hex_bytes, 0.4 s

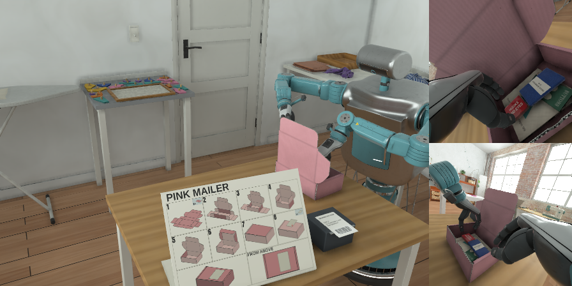R 354 642 1571, 30 81 -51, -48 -33 -81, 7, tips 15 35 123, 21 57 125, 4 58 125. L 429 720 1360, 0 100 0, 84 0 54, 48, tips 16 -15 124, 21 -78 126, 4 -78 125. Base. Camera 801, 1 41 91, 100 -1 0

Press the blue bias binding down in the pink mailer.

8BA7F68CC95757E5FDFFF8058497E87F37D67F47FE7F77FA6728855F3890A769167CC800800800800800800800800800800800800
